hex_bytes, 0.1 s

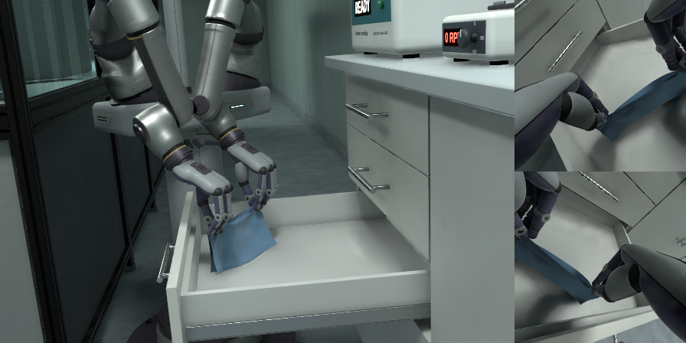R -114 383 1149, 0 100 -1, 90 -1 -43, 0, tips 17 43 137, 23 56 138, 6 53 137, -12 53 134. L -29 382 1294, 1 100 -1, -85 1 52, 0, tips 16 -43 138, 23 -55 138, 6 -53 138, -12 -53 134. Camera 960, -2 23 97, 100 7 0

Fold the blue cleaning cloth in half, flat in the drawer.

8347BF7E07F680B7FBFFF8008008008008008008008008008008008007DA8517DD7F47F97EDFFF800800800800800800800800800800800800
